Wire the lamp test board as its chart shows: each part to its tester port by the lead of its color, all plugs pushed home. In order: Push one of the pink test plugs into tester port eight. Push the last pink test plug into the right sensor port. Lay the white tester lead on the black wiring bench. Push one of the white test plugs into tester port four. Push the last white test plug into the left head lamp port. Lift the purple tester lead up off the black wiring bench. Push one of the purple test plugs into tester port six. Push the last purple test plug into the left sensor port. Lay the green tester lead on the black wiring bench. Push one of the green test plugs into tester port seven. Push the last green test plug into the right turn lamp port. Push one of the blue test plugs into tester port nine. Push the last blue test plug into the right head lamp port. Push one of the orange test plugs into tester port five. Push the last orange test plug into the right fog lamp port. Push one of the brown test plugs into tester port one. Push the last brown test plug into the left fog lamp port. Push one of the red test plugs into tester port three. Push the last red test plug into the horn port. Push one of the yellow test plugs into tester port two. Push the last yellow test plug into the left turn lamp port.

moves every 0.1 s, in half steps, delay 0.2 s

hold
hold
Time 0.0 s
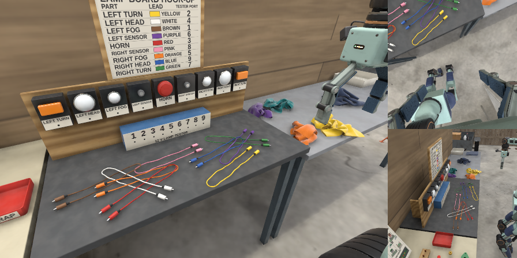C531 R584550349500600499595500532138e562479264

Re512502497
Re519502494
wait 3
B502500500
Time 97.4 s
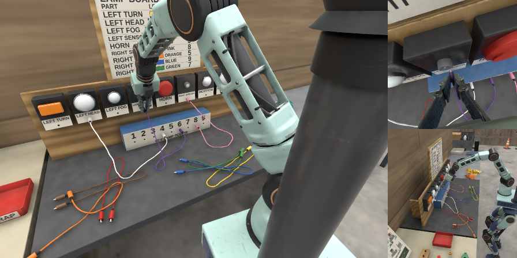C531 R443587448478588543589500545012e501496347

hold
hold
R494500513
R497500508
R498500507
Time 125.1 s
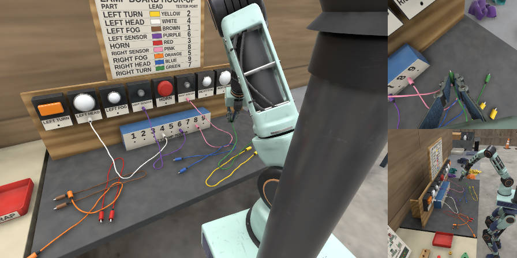C531 R540608457500590544600499501012e517495361

R381500444498464501500
R377516467498464501500
R392542510498466501500
R417560550498472501500e467548573
R439566569499482503500e466558582
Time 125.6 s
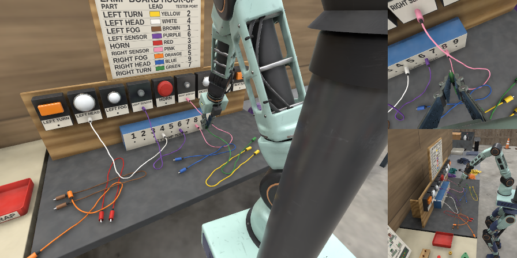C531 R509609443486590540594499535012e518488347

R459554566
R477534546
R491516525503500501500
R497504510
R501502504
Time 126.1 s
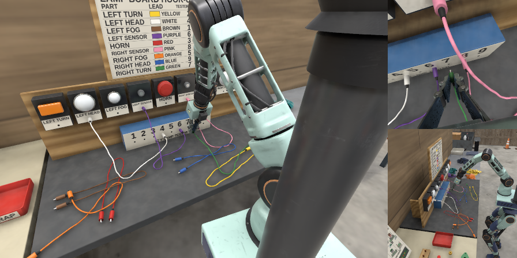C531 R496622457481591538589500545012e509500364

hold
hold
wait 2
R496498506
R492498512
R491500516
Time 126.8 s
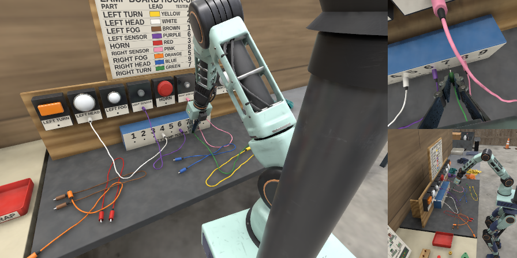C531 R496623458481590538589500545012e509501365

R491500516
R491500516
R491500516
R490498519
R489498522
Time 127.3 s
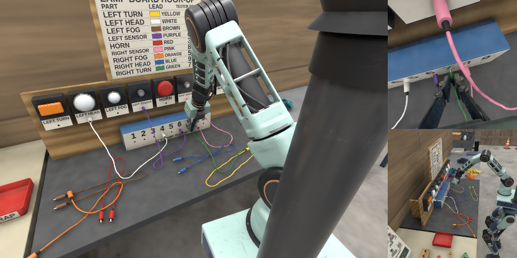C531 R494623461481591538589500545012e507504367

R490500519
hold
R497498508
R499498503
R501498502
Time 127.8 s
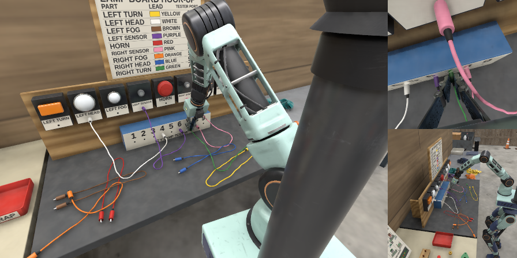C531 R493622463481591537589500545012e505505368

hold
hold
R500498500
R501498497
R503498497
hold
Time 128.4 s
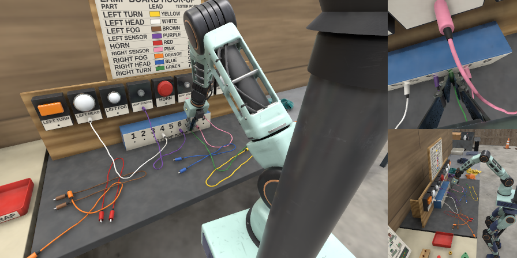C531 R493622463481591538589500545012e506504367

hold
R502498499500500500515
hold
hold
hold
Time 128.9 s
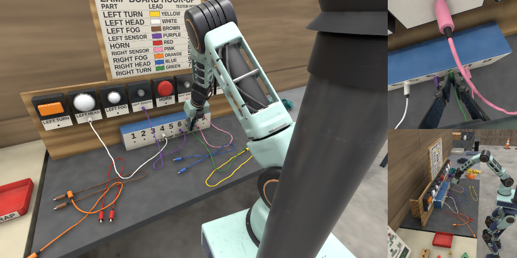C531 R493622463481590538589500545014e507504367

R498500501
hold
hold
hold
R502492495
R506480487
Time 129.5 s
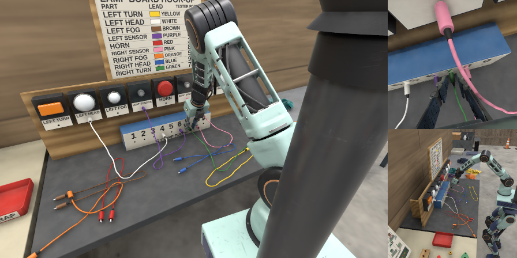C531 R493622463481590538589500545027e507504367

R517454467500502500500
R527434444500508500500
R539434418501524502500e512440405
R548450404501540502500
R571468418502552499500
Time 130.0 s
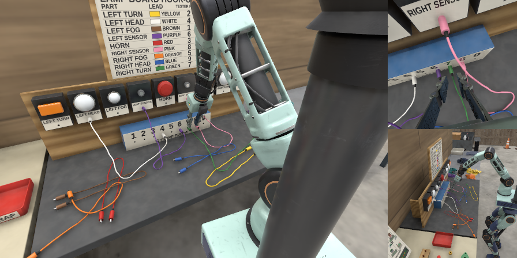C531 R498611454482590540591500540027e510496358

R595484445502556499500
R611500471502560499500
R619510491501560497500
R623516505501560497500e440536522
R619520513503560497500
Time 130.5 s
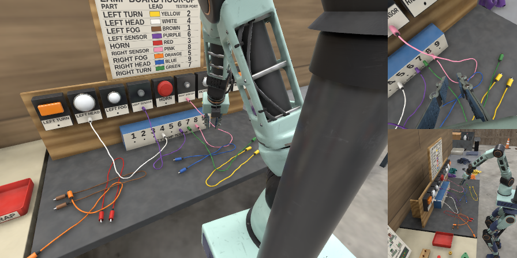C531 R521606437503589546600501492027e510488338

R616524516503560497500
R614528517503558497500
R609540515503546497500
R598548513501532497500
R568540508501518497500
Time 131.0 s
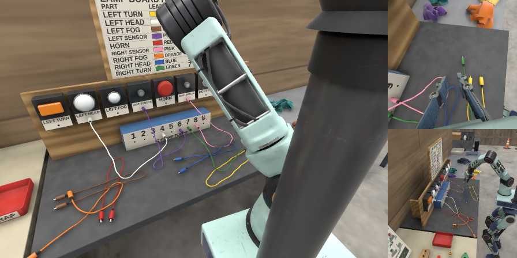C531 R553612442528588539581500441027e496500350

R534522504502506499500
R511508500
hold
hold
hold
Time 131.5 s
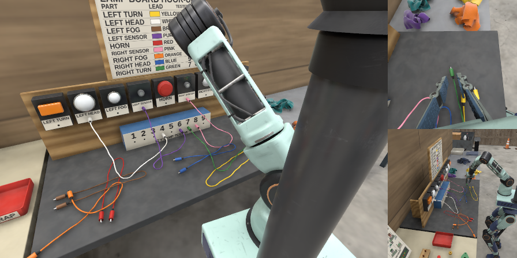C531 R566620443533587536574500432027e499505363

R503506503
R507516506
R510528513
R514538518e515520537
R514540518e519520538
